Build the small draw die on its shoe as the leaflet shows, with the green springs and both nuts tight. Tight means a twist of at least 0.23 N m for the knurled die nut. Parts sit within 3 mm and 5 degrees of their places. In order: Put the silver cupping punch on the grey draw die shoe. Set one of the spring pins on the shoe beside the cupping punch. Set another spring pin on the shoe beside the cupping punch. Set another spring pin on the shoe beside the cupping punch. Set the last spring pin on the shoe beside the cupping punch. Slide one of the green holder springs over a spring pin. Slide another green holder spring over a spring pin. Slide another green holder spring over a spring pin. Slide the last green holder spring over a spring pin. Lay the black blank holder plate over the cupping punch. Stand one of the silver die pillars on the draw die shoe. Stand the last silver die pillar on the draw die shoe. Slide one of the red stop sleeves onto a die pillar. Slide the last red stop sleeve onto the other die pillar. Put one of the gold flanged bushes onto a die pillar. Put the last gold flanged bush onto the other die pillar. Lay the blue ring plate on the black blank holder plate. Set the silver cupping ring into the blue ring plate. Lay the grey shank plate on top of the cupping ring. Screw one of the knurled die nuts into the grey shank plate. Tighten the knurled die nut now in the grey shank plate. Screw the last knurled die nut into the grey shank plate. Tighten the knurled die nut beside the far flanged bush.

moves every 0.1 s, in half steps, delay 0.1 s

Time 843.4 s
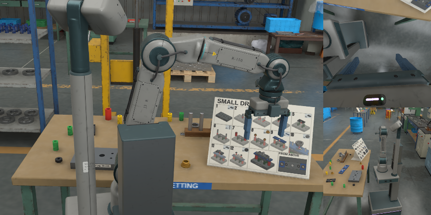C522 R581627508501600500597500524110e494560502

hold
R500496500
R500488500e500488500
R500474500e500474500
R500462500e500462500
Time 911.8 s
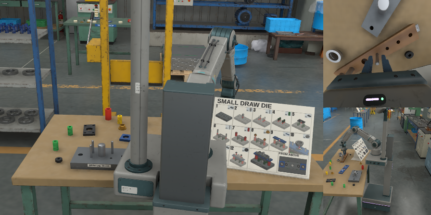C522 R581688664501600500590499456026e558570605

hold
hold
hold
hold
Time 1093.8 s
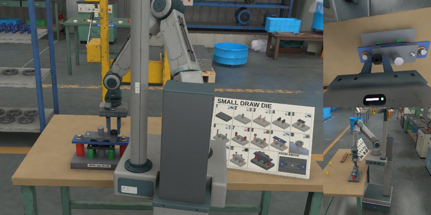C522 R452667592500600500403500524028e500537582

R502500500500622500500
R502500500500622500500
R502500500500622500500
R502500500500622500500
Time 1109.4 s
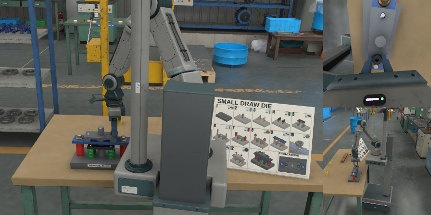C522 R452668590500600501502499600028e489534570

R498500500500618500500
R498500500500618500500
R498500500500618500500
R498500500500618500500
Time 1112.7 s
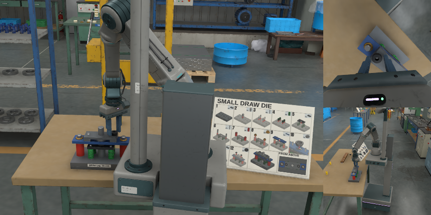C522 R451664592499600500431500427039e465537539

R519452512500496500500
R543462526500496500500
R568476540500494500500
R595490553500492500500
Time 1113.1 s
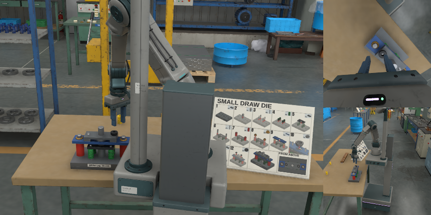C522 R459656597499600500434500425039e472532540

R615500566500490500509
R623508569500488500500
R621512569500486500500
R617510565500486498500
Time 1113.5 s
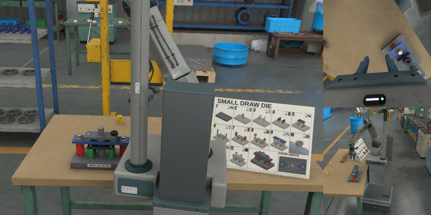C522 R484657611499600500441499419048e481531555

R617504565500484498500e533512569
R615498566500482500500
R617496565500480500500
R616496563500478500500
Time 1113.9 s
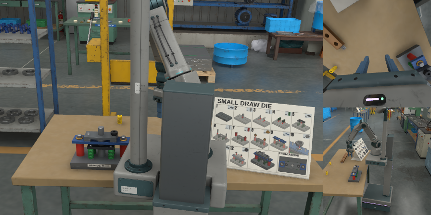C522 R508657625499600499452499412048e489534570

R616498561502478500500
R618502557502474500500
R620502555500472498500
R617502553500470498500
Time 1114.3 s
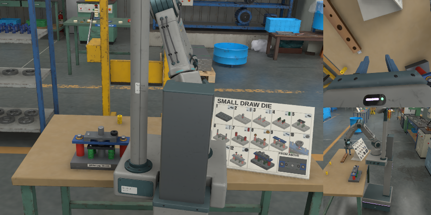C522 R533658638499600499469499405048e502538583

R615500551502468500500
R619508547502466500500
R629518542500464500500
R628526532500462500500
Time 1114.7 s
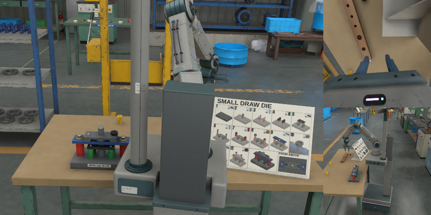C522 R558659648500600499493499400048e518545594

R625532522500460500500
R621542509502458500500e588546534
R619554501502458500500
R612562492502458500500
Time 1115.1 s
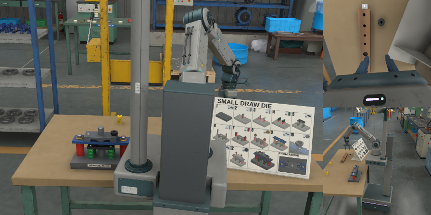C522 R581667650500600499520499402048e532552601

R603564486502460500500
R583562484500464500500
R563560488500468498500
R539556492502476498500
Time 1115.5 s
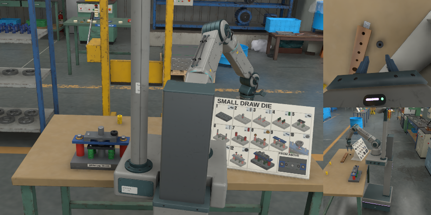C522 R601680647499600499546499411048e551563604

R526548494502482500500
R512532495500490500500
R504518500
R498508500
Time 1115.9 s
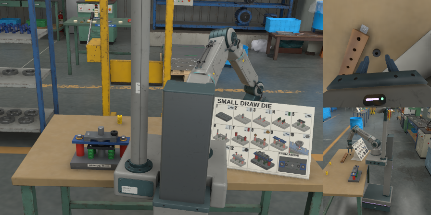C522 R606689646500600499556499417048e559571606

hold
hold
hold
R500512502
R502526502
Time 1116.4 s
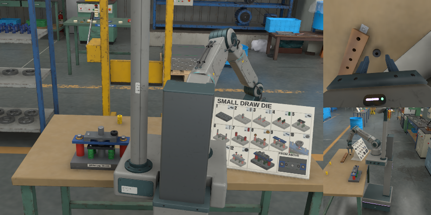C522 R605690646500600499556499417048e559571606

R500538504
R498540504
R498532502
R500526500
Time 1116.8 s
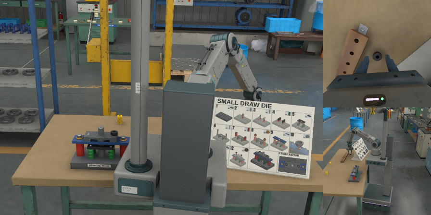C522 R605697647500600499556499417048e560577608

R500516500
R500512500
hold
hold
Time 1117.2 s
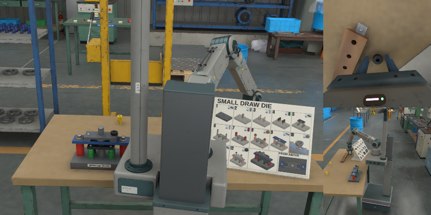C522 R605701647500600499556499417048e561579608

R502498500500500500460
R500500500500500500460
R500500500500500500460
R500500500500500500490
